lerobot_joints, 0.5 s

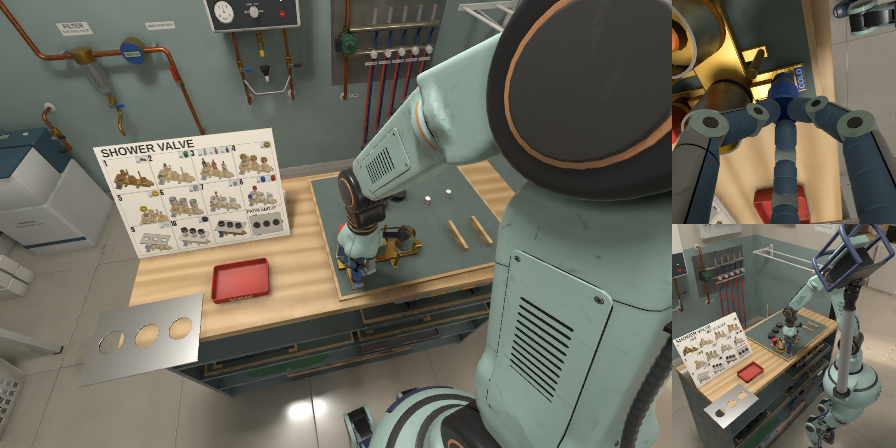R joints -7 11 128 -2 34 -124, 347 39 97, -1 -1 -100, -68 74 0, 8, tips 0 -12 147, 11 6 147, -9 7 147. Torso joints 285. Base. Head -17 52. Camera 43 187 669, 59 -18 -78, -29 -96 0
{"j1.pos": -6.6, "j2.pos": 10.9, "j3.pos": 128.4, "j4.pos": -2.3, "j5.pos": 34.0, "j6.pos": -124.0, "grip.pos": 6, "thumb_x.pos": 0.0, "thumb_y.pos": -12.2, "thumb_z.pos": 147.0, "index_x.pos": 11.3, "index_y.pos": 5.5, "index_z.pos": 146.9, "middle_x.pos": -8.8, "middle_y.pos": 6.7, "middle_z.pos": 146.7, "t1.pos": 284.8, "forward.pos": 0.0, "left.pos": 0.0, "turn_left.pos": 0.0, "pan.pos": -17.2, "tilt.pos": 51.6}

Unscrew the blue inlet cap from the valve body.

{"j1.pos": -6.5, "j2.pos": 9.6, "j3.pos": 128.2, "j4.pos": -1.3, "j5.pos": 35.3, "j6.pos": -125.4, "grip.pos": 29, "thumb_x.pos": 0.0, "thumb_y.pos": -29.6, "thumb_z.pos": 147.1, "index_x.pos": 24.9, "index_y.pos": 14.4, "index_z.pos": 146.7, "middle_x.pos": -25.1, "middle_y.pos": 14.7, "middle_z.pos": 146.5, "t1.pos": 284.7, "forward.pos": -0.1, "left.pos": 0.1, "turn_left.pos": 0.0, "pan.pos": -17.2, "tilt.pos": 51.6}
